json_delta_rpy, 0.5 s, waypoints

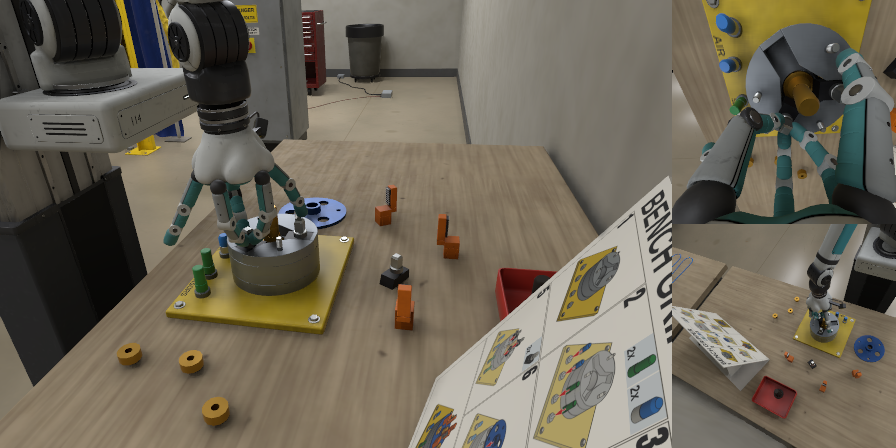R 386 -179 97, 2 3 -100, 55 -84 -1, 8, tips 0 -12 146, 89 -28 145, 8 10 146, -6 9 146, -97 -32 142. Base. Camera 626 -697 392, -19 87 -46, 98 20 -4

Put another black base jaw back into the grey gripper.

{"arm": {"position": {"x": 0.6, "y": 0.0, "z": -1.4}, "rotation": {"roll": 0.0, "pitch": 0.1, "yaw": 0.0}, "grip": 0.11, "thumb": {"thumb_x": 0.0, "thumb_y": -6.6, "thumb_z": 0.3}, "index": {"index_x": 5.5, "index_y": -2.0, "index_z": -3.0}, "middle": {"middle_x": 3.6, "middle_y": 5.6, "middle_z": 0.3}, "ring": {"ring_x": -4.1, "ring_y": 5.4, "ring_z": 0.2}, "little": {"little_x": -2.7, "little_y": -0.9, "little_z": -1.8}}, "base": {"forward": -0.2, "left": -0.3, "turn_left": 0.0}}
